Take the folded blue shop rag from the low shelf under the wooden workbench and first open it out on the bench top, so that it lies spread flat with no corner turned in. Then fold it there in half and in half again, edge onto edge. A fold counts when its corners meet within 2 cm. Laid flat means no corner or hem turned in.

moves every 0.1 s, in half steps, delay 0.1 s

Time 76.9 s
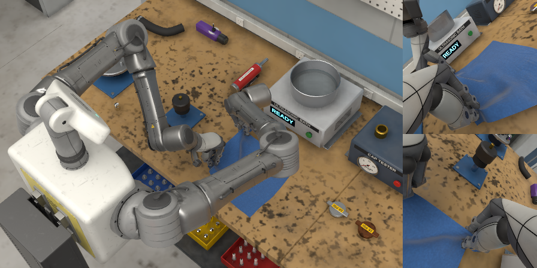C553 R508912558523596486434526570000t518545636i526558637m506556636r489551632e528820468 L480911527500600500419500442000t516464634i525450634m508448636r489448632e420807569

R440514551499500499500t503522492 L440518551500496500500t502477492e425524535
R452512540499502501500t503522492 L452516540501496501500t502477492e426530530
R471512523t502521492 L474520522t502477492e461526513
R490512505t502521492 L495522506t502477492
R501508496t503522492 L507514495t502477492
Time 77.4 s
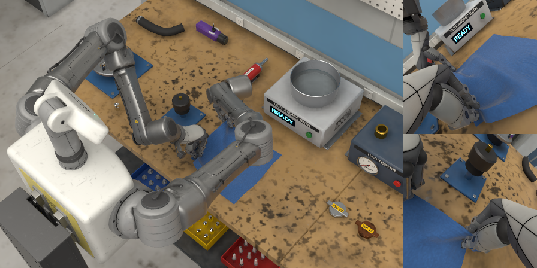C553 R495917569523596483434528570000t518545636i526558637m507556636r489551632e513826481 L468917539500600500421500439000t516464634i525450634m508448636r489448632e403813578

Rt503522492 L505504494500500500500t502477492
Rt502522492 Lt502477492
Rt503522492 Lt502477492
Rt503522492 L499498499t502477492
Rt502522492 Lt502477492
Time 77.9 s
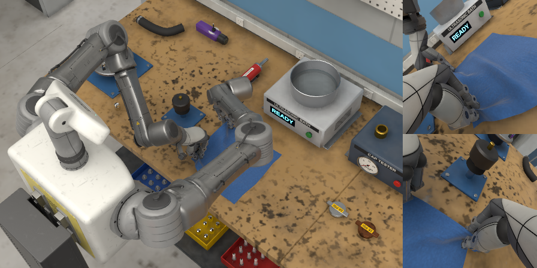C553 R495918569522596484434527570000t518545636i526558637m507556636r489551632e512827481 L468918538500600500421500439000t516464634i525450634m508448636r489448632e403815577

R501496496t502521492 L503498497t502477492
R504496493t502521492 L504498496t502477492
Rt503522492 L503498497t502477492
Rt503522492 Lt502477492
Rt502522492 Lt502477492
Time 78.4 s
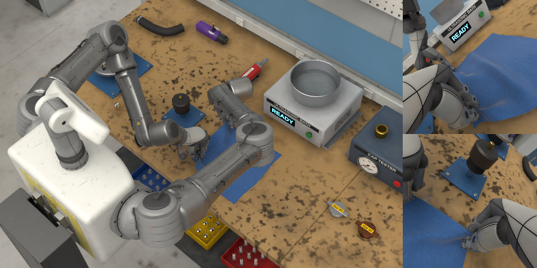C553 R496918569522596484434527570000t518545636i526558637m507556636r489551632e513827481 L469918539500600500421500439000t516464634i525450634m508448636r489448632e403815577

Rt503522492 Lt502477492
R500498497501500501500t502520492i496487495m500494497r500501500 Lt502478492i496509496m498506496r500499500
R501498496505500507500t500507496i498497498m500503499r500509501 L500502497t501489496i499497500m499496499r499491501
R501498496509500511500t498487499i499513500m500512500r500522501 L500504497t499505499i501481502m500482500r500478501
R501498496509500514500t497481499i500519500m500522500r500526500 L498504496t498514500i502471501m500478501r500475500
R501498496509500514500t496475500i499521499m500520500r500517500 L497504494t497518501i501473499m500483500r500484499
R499498499511500515500t498484500i500512499r500509499 L494502492t498512501i499484499m500487500r500490499
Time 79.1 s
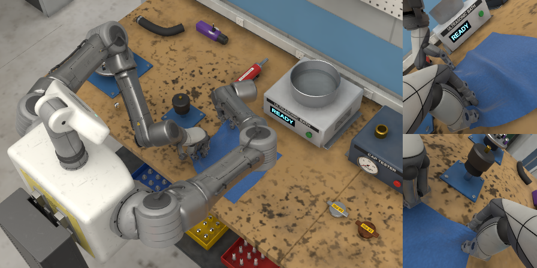C553 R496918569516598488432519571016t516536634i525568637m507568636r489571633e515829478 L469919538500600500421500439017t516467634i525435636m507433636r489429632e403816577

R497498497509500514500t499493500r500504499 L493500493t499504500i499495500m500492500
R499496499509500514500 L493500493m500494500
R500498500508500512500 L491500492
R500500500505500507500 L491500492
R496498502 L493500493
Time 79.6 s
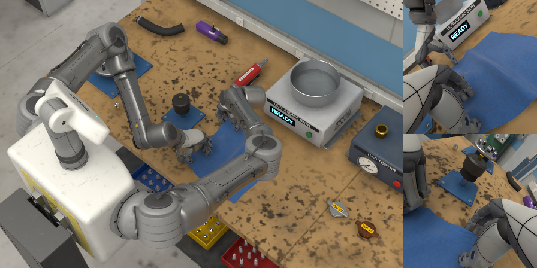C553 R496918570503600497431505572043t514521635i525580636m507580635r489581631e518833474 L467920537500600500421500439043t514479634i525419636m507419635r489419631e403817577

R494496500 L493500493i500501500
R496496502 L493500493
R497498500 L493500493e506494500
R497498500 L494500495t500501500e504498498
R497496500 L495500493
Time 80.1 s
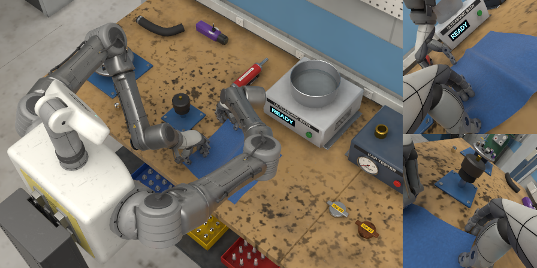C553 R495918571502600497431504572043t514521635i525580636m507580635r489581631e517834475 L466920536500600500421500439043t514478634i525420636m507419635r489419631e402817577

R496494502 L495494493
R496486504 L495482493m499501500
R497470506 L497470494500502500500m500501500
R504450504e509472505 L497460492500508500500e497462506
R518438498e520462496 L495458487500514500500e497456506
